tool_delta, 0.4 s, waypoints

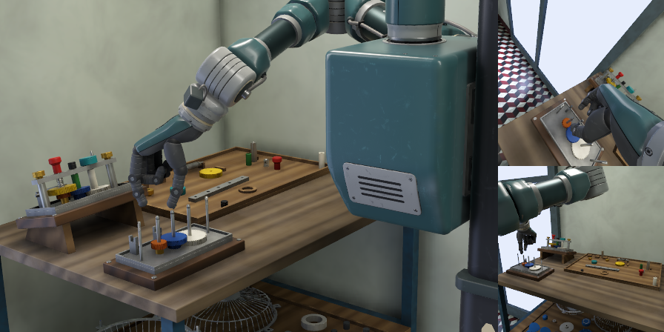R -157 402 1248, -5 99 -13, -97 -2 25, 19, tips 15 23 124, 15 71 126, 6 44 74, -10 40 66, -22 39 60. Camera 518, -1 27 96, 100 3 0

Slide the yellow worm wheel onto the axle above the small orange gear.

R493501497500500500512t500489500i500510499m500500500r500500499l500500500
